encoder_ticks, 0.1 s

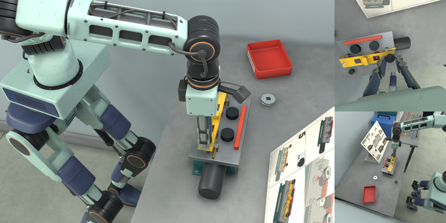R joints 54 46 70 92 -45 75 -172, 539 -85 134, 0 0 -100, 27 -96 0, 29. Torso joints 330. Camera 772 -605 862, -36 57 -74, 89 44 -10
2663,2576,2847,3094,1535,2896,86,29,330

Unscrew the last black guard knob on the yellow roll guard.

2661,2575,2848,3088,1538,2901,84,40,331
